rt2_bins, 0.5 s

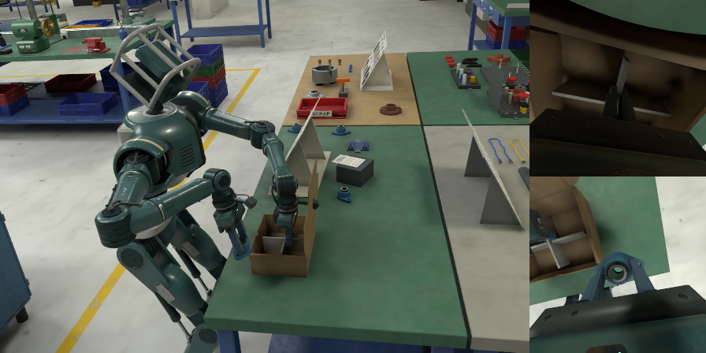R 349 -305 152, 24 -3 -97, -5 -100 1, 45. L 461 -140 46, 0 0 -100, -2 -100 0, 5. Base. Camera 702 -1466 986, -20 87 -46, 98 18 -8

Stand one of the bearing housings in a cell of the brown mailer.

0 128 128 128 128 128 128 175 127 128 123 128 128 128 255 128 128 128
